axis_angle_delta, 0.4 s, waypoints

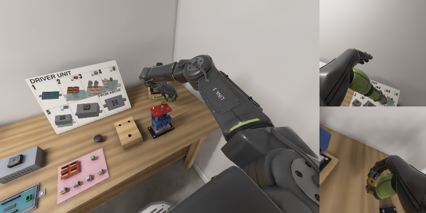R 563 -365 76, -4 -12 -99, -38 -92 12, 17, tips 15 29 124, 23 61 124, 6 63 126, -10 42 57, -22 41 51. L 398 193 608, 65 -64 -41, -76 -54 -37, 96, tips 15 12 123, 21 -106 124, 4 -106 125, -13 -107 122, -28 -104 102. Base. Head -29 45. Camera 95 -38 583, 62 -34 -71, -48 -88 0

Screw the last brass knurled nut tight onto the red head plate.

right position: 0.0 0.0 0.2; rotation: -0.07 0.94 -0.34 0.2; gripper: 0.2; thumb: 0.0 1.0 -0.3; index: 0.0 -0.2 -0.1; middle: 0.0 -0.7 -0.3; ring: 0.0 0.0 0.0; little: 0.0 0.1 -0.1
left position: 0.0 0.0 0.0
base: 0.0 0.0 0.0
